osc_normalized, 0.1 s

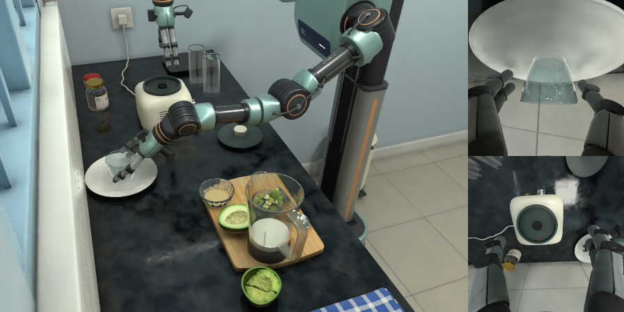R 643 18 256, 0 0 -100, 0 100 0, 126, tips 0 -75 146, 12 74 147, -12 74 147. L 834 256 48, 71 -25 -66, 34 94 1, 102, tips 0 60 146, 12 -59 147, -12 -59 147. Camera 874 1236 786, -28 -75 -60, -94 34 3

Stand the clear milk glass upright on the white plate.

[0.000, 0.000, 0.000, 0.000, 0.000, 0.000, -1.00, 0.000, 0.000, 0.000, 0.000, 0.000, 0.000, 0.000, 0.000, 0.000, -0.030, 0.010, 0.033, 0.000, 0.000, 0.000, -0.74, 0.000, 0.000, 0.000, 0.000, 0.000, 0.000, 0.000, 0.000, 0.000]
